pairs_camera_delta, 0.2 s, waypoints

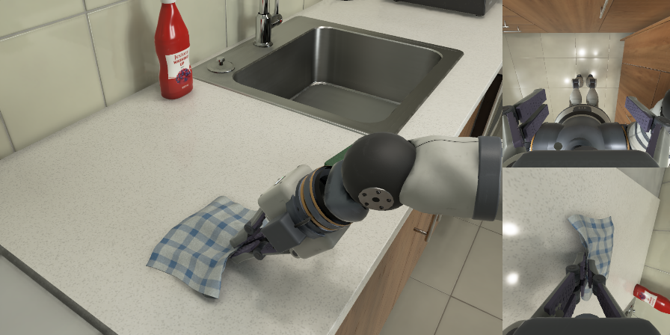R -7 95 567, -53 40 75, -62 -78 -2, 3. L 493 98 274, 0 81 59, -82 -34 46, 120. Camera 456, 0 -81 -59

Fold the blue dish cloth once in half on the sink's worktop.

R: position x=+5 y=+6 z=+1 rotation rx=+0.0 ry=+0.2 rz=-0.2 grip=-3 | L: position x=+0 y=+0 z=+0 rotation rx=+0.0 ry=+0.0 rz=+0.0
